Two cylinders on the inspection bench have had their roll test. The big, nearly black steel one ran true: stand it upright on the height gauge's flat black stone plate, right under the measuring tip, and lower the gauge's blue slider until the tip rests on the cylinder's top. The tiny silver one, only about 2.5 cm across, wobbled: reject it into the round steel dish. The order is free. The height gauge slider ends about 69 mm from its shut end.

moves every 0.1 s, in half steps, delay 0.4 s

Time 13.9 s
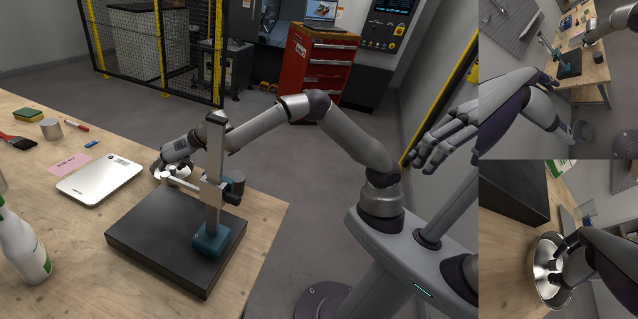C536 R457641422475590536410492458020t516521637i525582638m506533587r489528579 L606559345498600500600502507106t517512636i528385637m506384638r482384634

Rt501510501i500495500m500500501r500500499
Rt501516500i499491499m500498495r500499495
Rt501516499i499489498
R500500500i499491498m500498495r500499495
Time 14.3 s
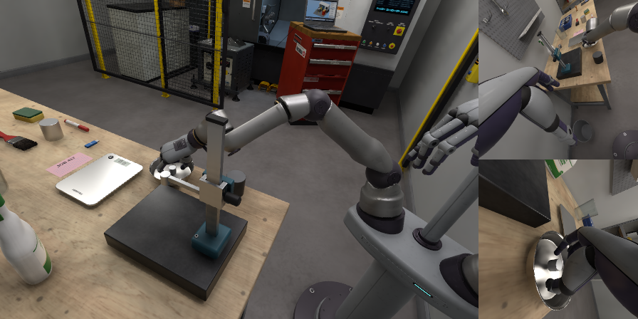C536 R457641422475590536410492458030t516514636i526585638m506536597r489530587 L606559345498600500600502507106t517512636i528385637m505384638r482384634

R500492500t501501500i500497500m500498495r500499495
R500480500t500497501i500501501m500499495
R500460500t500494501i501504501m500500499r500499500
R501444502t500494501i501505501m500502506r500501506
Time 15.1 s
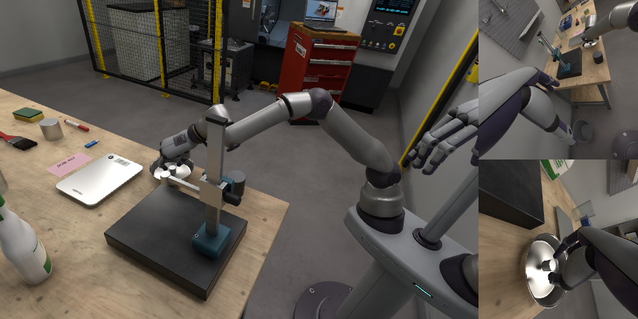C536 R457633422475590536410492458013t517525636i525577637m505533590r489529581 L606559345498600500600502507106t517512636i528385637m505384638r482384634

R549452518t500493500i501506500
R542466517t500498500i500501500
R529478511t500494500i501506500
R519488506t500490500i501510500
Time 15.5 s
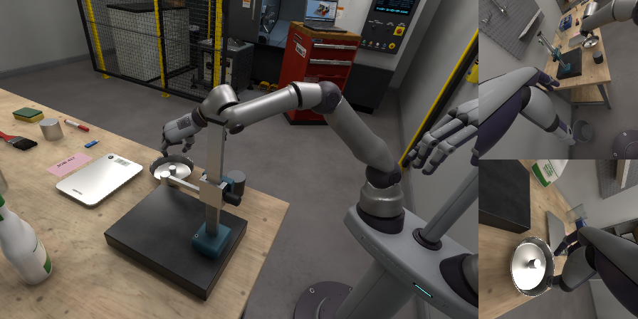C536 R463619424475590536410492457026t517518637i525584638m506536598r489530588 L606559345498600500600502507106t517512636i528385637m506384638r482384634

R510496503t500490500i501511500
hold
hold
hold
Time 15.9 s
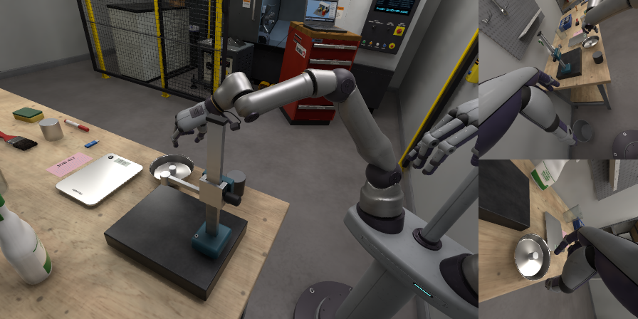C536 R470614427475590536410492457037t517511637i526591638m505536598r489531588 L606559345498600500600502507106t517512636i528385637m506384638r482384634

Rt500499500
Rt500498500i500502501m500502505r500500502
Rt500493500i501507501m500511516r500506514
Rt500488499i501510500m500537533r498531538
Rt500487499i501513499m500568534r495565543
Rt500490499m500556521r494573528
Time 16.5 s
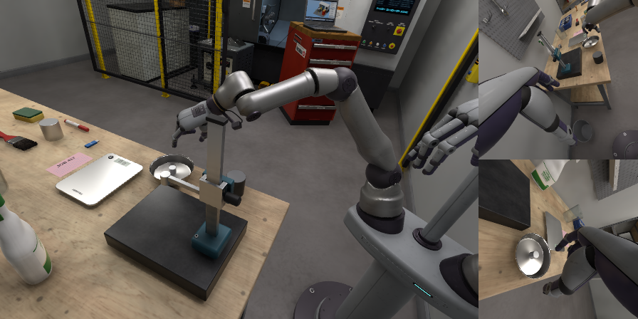C536 R470613427475590536410492458048t517504637i527599638m506537600r489530588 L606559345498600500600502507106t517512636i528385637m505384638r482384634

Ri501505499r496551508
Rm500518499
Ri500501500r499509498
hold
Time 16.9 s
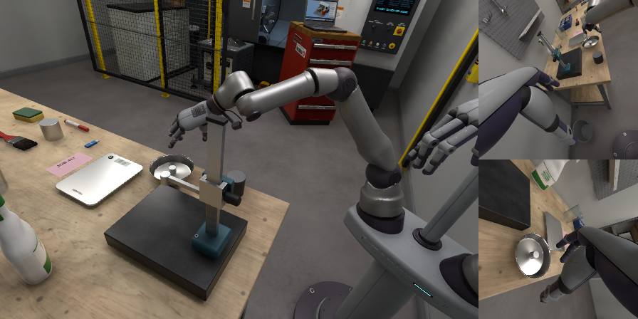C536 R470613427475590536410492458100t516489636i528613638m506598639r485590635 L606559345498600500600502507106t517512636i528385637m505384638r482384634

R502502495496500499500
R512504485485502499500
R525508474472504499500
R538508463457508499500
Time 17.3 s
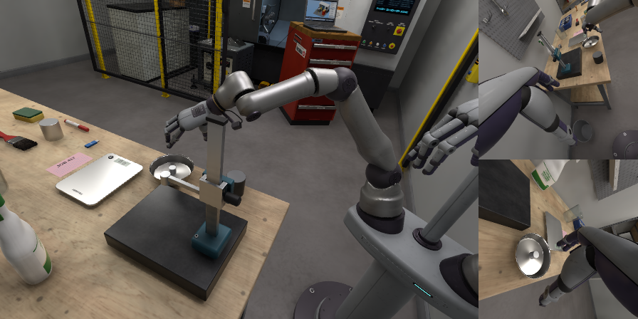C536 R470613427475590536410492458106t517488636i528615637m506615638r482615634 L606559345498600500600502507106t517512636i528385637m505384638r482384634

R549508454444514497500
R561502450433518497500
R570496453424524496500
R579490461419530493500
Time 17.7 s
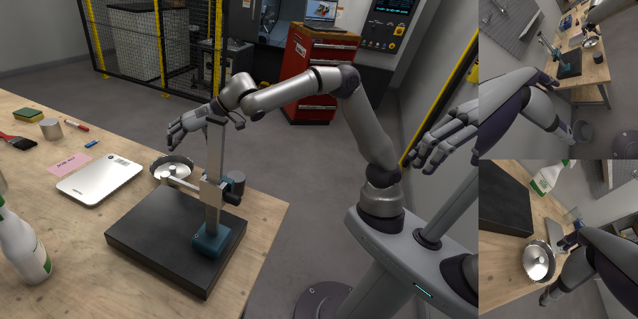C536 R475615420476595518408484463106t517487636i528615637m506615638r482616634 L606559345498600500600502507106t517512636i528385637m505384638r482384634

R582484473416536492500
R580480486418540491500
R577480502424542491500
R572484517431540491500
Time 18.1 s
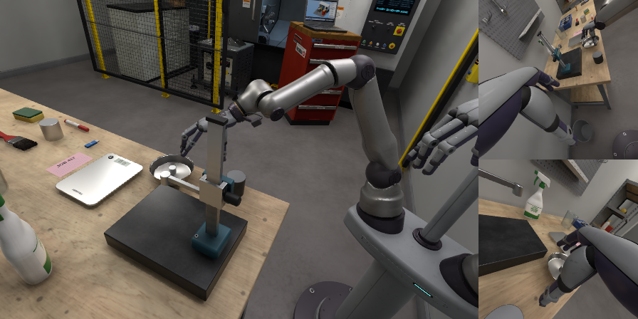C536 R490614408476592469404472492106t517487636i528615637m506615638r482616634 L606559345498600500600502507106t517512636i528385637m506384638r482384634

R565488526440538492500
R555492529453532494500
R542496527466526495500
R527500522478518497500
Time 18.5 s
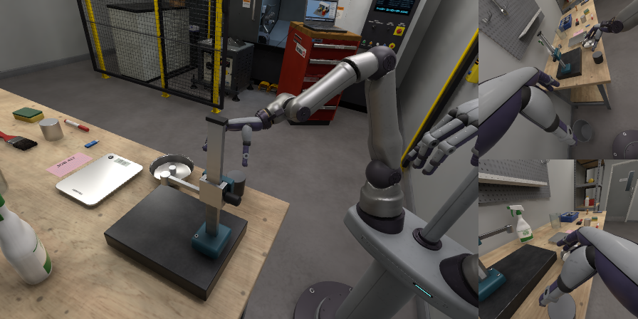C536 R506609406463564432408484536106t517487636i528615637m505615638r482616634 L606559345498600501600502507106t517512636i528385637m506384638r482384634

R512500510489508500500
R503500503
hold
hold
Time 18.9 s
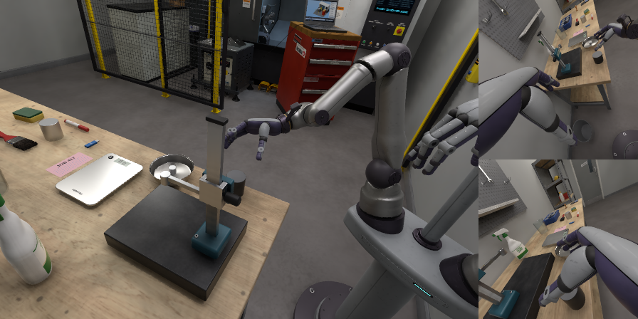C536 R515607411449544426418499557106t517487636i528615637m506615638r482616634 L606559345498600500600502507106t517512636i528385637m505384638r482384634

R499506498
R499514496t500501500i500499500m500499500r500499500
R498526494498500501500
R498538494t500502501i500498501m500498500r500498500
R495550493498500501500
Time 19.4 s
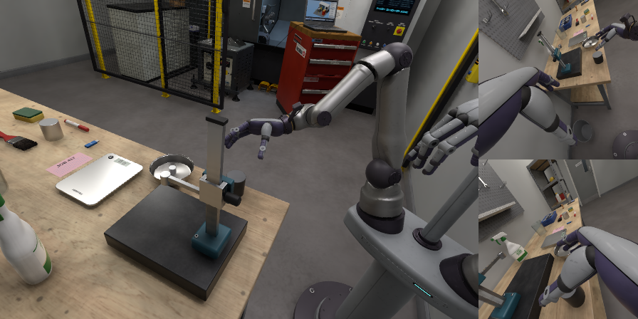C536 R515607412448543426418500557106t517487636i528615637m506615638r482616634 L606559345498600500600502507106t517512636i528385637m506384638r482384634

R495554491t500502501i500498501m500498500r500498500
R494558489496500501500
R494556489t500502501i500498500m500498500r500498500
R494558489498500501500t500505501i500499500m500499500
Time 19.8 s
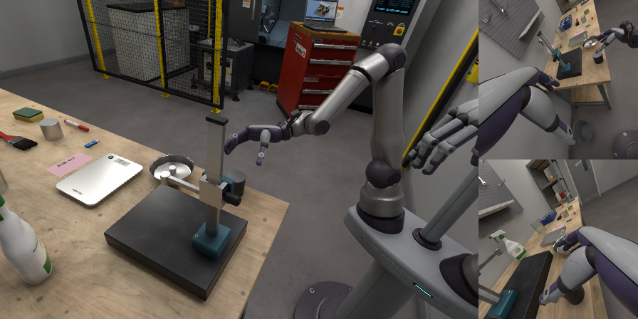C536 R515615410448542426418500557106t517489636i528613638m506614638r483614634 L606559345498600500600502507106t517512636i528385637m506384638r482384634

R495554491499500503500t500501500m500498500
R495546493497500503500t500503501i500499500r500499500
R497536492t500499500
R498524494
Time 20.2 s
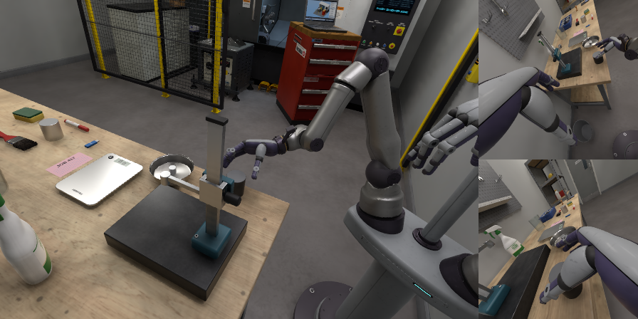C536 R513628408448540425418501557102t517493637i528611638m506612638r483612634 L606559345498600500600502507106t517512636i528385637m506384638r482384634

R497516499
hold
R500502500
hold
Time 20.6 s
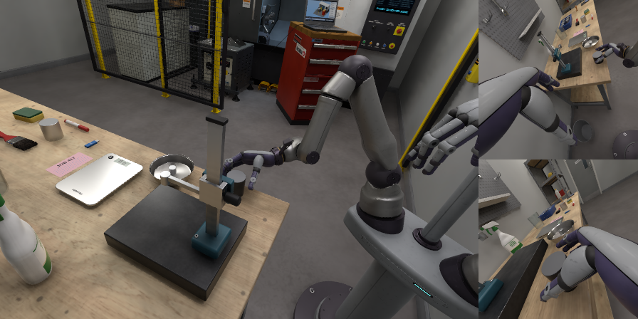C536 R512636407447538424418500557101t517493637i528610638m506611638r483611634 L606559345498600500600502507106t517512636i528385637m505384638r482384634

Rt500502500i500499500r500497500
Rt500507501i500496500m500497500
Rt500500499i500499500m500498500
Rt500503500i500498500
Rt500513501i500493501m500495500
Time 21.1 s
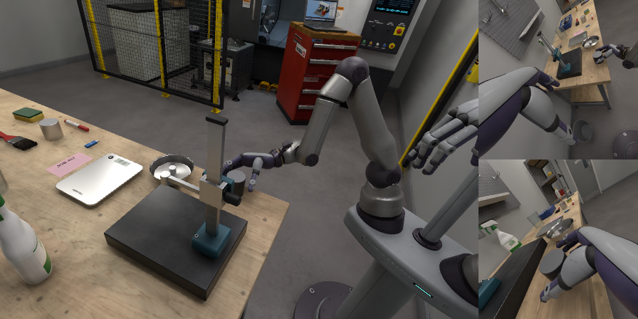C536 R512637407447538424418500557101t517493637i528609638m505611638r483611634 L606559345498600500600502507106t517512636i528385637m505384638r482384634

Rt500503500i500499500m500498500
Rt500508501i500495501m500496500r501494500
Rt500497499i500500499m500496500
Rt500499499i500499499m500495500r501494500
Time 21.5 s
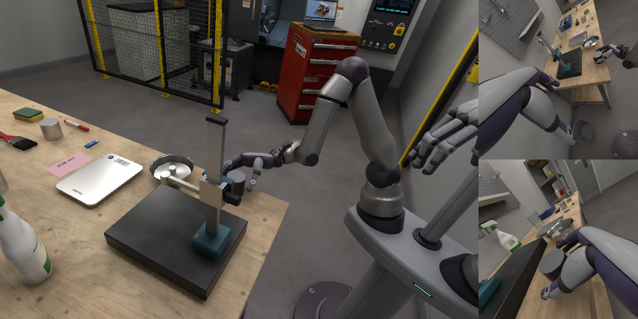C536 R512637407447538424418500557094t517497637i528606638m505609638r483608633 L606559345498600500600502507106t517512636i528385637m506384638r482384634

Ri500500499m500495500r501494500
Rt500501499i500497500m500495500r501494500
Rt500503500i500495500m500495500r501494500
Rt500504500m500495500r500495500
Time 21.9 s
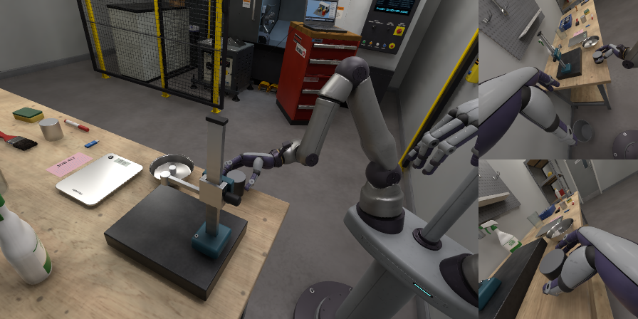C536 R512637407447538424418500557082t517504638i527602639m506603638r484603633 L606559345498600500600502507106t517512636i528385637m505384638r482384634

Rt500505500i500496500m500495500r500495500
Ri500496500m500495500r500495500
Rt500504500i500496500m500495500r500495500
Rt500504500i500496500m500495500r500495500
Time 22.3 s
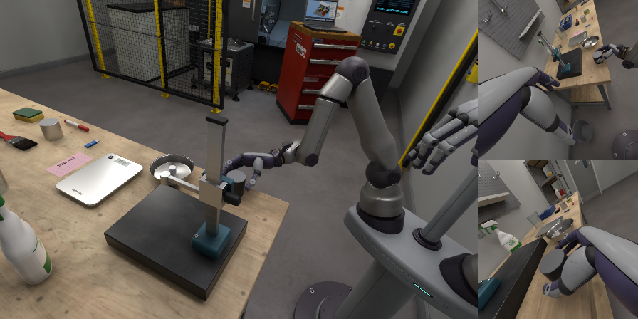C536 R512637407447538424418500557077t517505637i527599638m506597638r484595634 L606559345498600500600502507106t517512636i528385637m506384638r482384634

Rt500504500i500495500m500495500r500495500
Rt500504500i500495500m500500499r500495500
Rt500504500i500495500m500501500r500501500
Rt500499500i500495500r500501500
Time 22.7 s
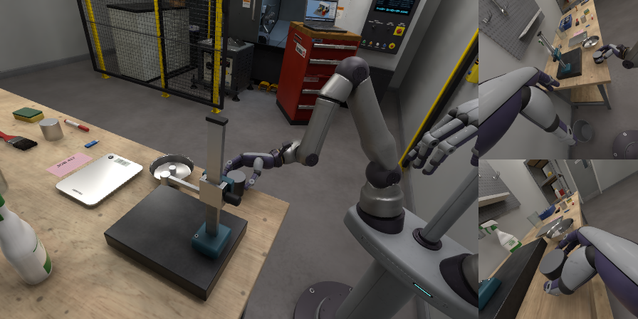C536 R512637407447538424418500557066t517510637i526594638m505591638r485589634 L606559345498600500600502507106t517512636i528385637m506384638r482384634

Rt500502500i500499500m500499500r500499500
Rt500515498i499492499m500495499
Rt501528496i499485498m500491499r500496500
Rt502533493i499481497m500490498r500495499
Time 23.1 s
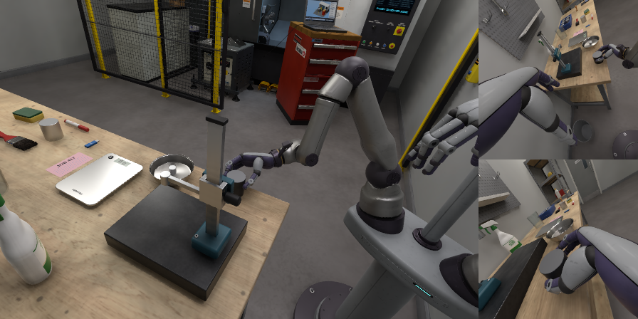C536 R512637407447538424418500557059t517514637i526588638m505590638r485588634 L606559345498600500600502507106t517512636i528385637m505384638r482384634

hold
Rt502534492i498479496m500488497r500495499
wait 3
R500498500
R500494500
R500488500
R500480500
R500470500
R498466501
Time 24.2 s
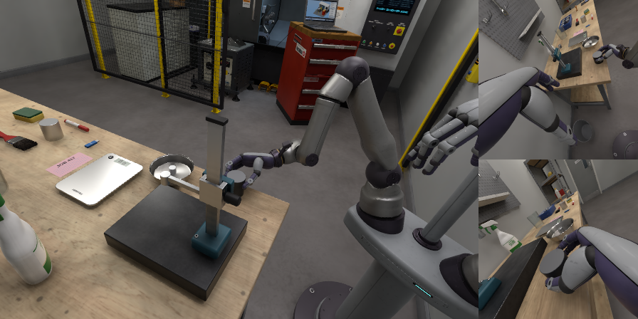C536 R512636407447539424418500557056t517515637i526587638m506589638r485587633 L606559345498600500600502507106t517512636i528385637m506384638r482384634

R498470501t510534493
R501470502t512534493i499481497
R501474504t513534493
R503486503
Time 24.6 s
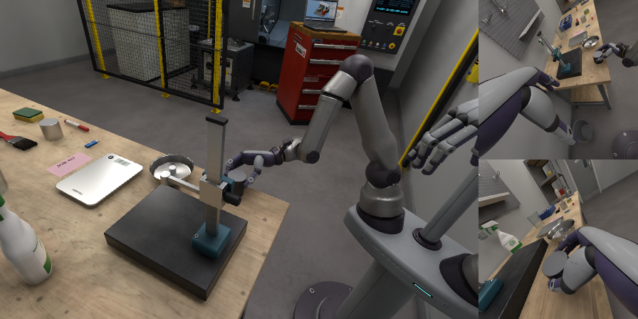C536 R512633406448539424418501557056t510515636i526586638m505589638r485587633 L606559345498600500600502507106t517512636i528385637m505384638r482384634

Rt506531492i499492498m500477496
hold
R502510499t498517494i499493498m500485497r500496500
R501512497t497508498i499493499m500491499r500497500
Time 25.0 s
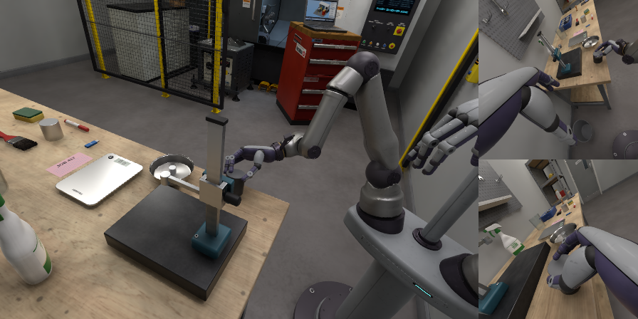C536 R512629407447539424418500557042t518522637i524568635m505593638r485591634 L606559345498600500600502507106t517512636i528385637m505384638r482384634

Rt498507498i499493498m500492499r500497500
Rt499507498i499491498m500491499r500497500
Rt500509496i499490497m500490498r500497500
Rt500509496m500491498r500497500
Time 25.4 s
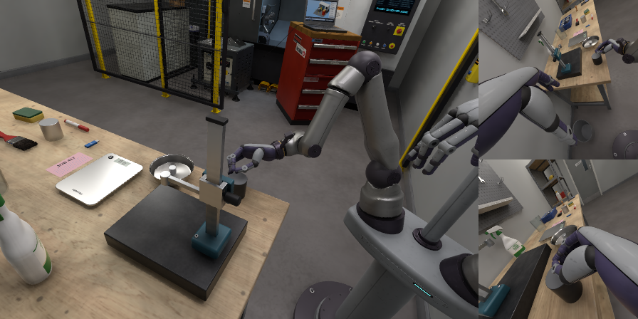C536 R512627407446538424418499558000t520551629i524563634m506572635r485582633 L606559345498600500600502507106t517512636i528385637m506384638r482384634

Rr500497500
Rr500497500
Rr500497500
Rr500497500
Rr500497500
hold
Rr500497500
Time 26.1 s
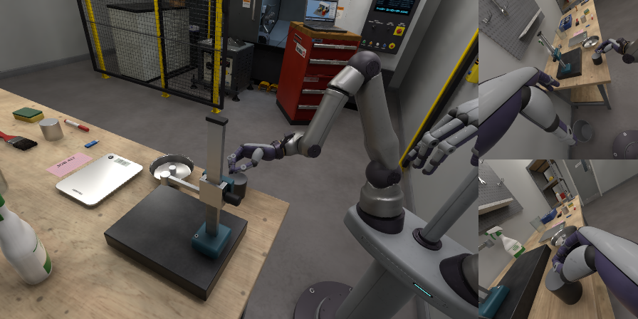C536 R512627407446538425418499558000t519553630i523562636m505570637r486574633 L606559345498600500600502507106t517512636i528385637m505384638r482384634

hold
Rr500497500
hold
Rr500497499
Rr500497499
Rr500497499
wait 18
Rt500503500i500495499m500497499r500501501
Rt498481508i501516505m500516503r499514503
Rt497452509i503536505m500533503r497535502
Rt498444504i504543502m500538501r497538500
Ri503531498m500527499
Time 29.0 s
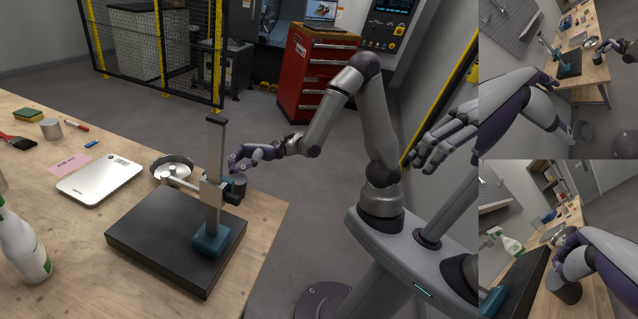C536 R512627407446537425418498558000t519552630i523562636m506569637r486570633 L606559345498600500600502507106t517512636i528385637m506384638r482384634

Rt500479497i502517497m500514498r499512498
hold
R500502500
R499502498
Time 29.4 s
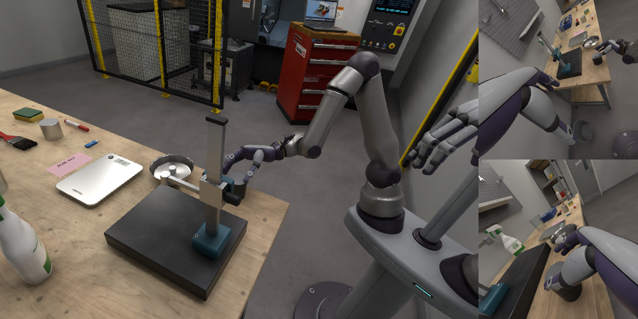C536 R512629406447538424418500557091t516499638i527605640m505607639r483609635 L606559345498600500600502507106t517512636i528385637m506384638r482384634

R499504496498500501500
R498506494494500502500
R497510491493500505500
R495514485491500505500
